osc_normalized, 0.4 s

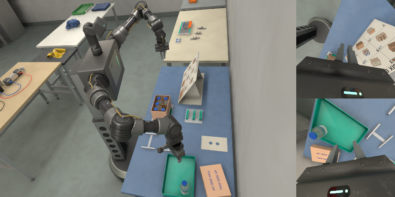R 506 -512 176, 0 1 -100, -57 82 1, 44. L 431 348 298, 0 0 -100, 99 13 0, 12. Base. Camera 564 -1090 1222, -17 71 -69, 98 7 -17

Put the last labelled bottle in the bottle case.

[0.151, -0.544, -0.010, 0.000, 0.000, 0.000, 0.19, 0.000, 0.000, 0.000, 0.000, 0.000, 0.000, 0.78, 0.000, 0.000, 0.000]
